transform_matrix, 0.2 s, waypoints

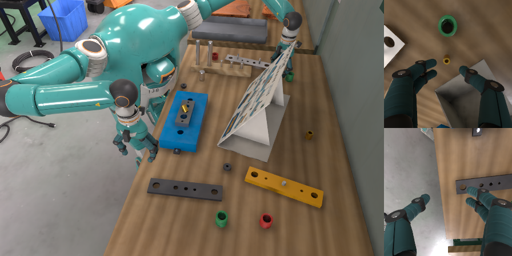R 419 -308 133, 0 0 -100, 82 58 0, 69, tips 0 -44 146, 12 43 146, -12 42 146. L 424 474 73, 1 0 -100, 94 -34 1, 42, tips 0 30 145, 12 -29 147, -12 -29 147. Base. Camera 929 -548 784, -52 48 -71, 69 73 -1
right matrix: -0.576 0.817 0.001 0.419 0.817 0.576 -0.002 -0.308 -0.002 0.000 -1.000 0.133; gripper: 0.069; thumb: 0.000 -0.044 0.146; index: 0.012 0.043 0.146; middle: -0.012 0.042 0.146
left matrix: 0.344 0.939 0.006 0.424 0.939 -0.344 -0.002 0.474 0.000 0.006 -1.000 0.073; gripper: 0.042; thumb: 0.000 0.030 0.145; index: 0.012 -0.029 0.147; middle: -0.012 -0.029 0.147
base: 0.000 0.000 0.000

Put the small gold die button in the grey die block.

left matrix: 0.344 0.939 0.000 0.425 0.939 -0.344 0.004 0.475 0.003 -0.002 -1.000 0.062; gripper: 0.031; thumb: 0.000 0.025 0.145; index: 0.012 -0.023 0.147; middle: -0.012 -0.023 0.147
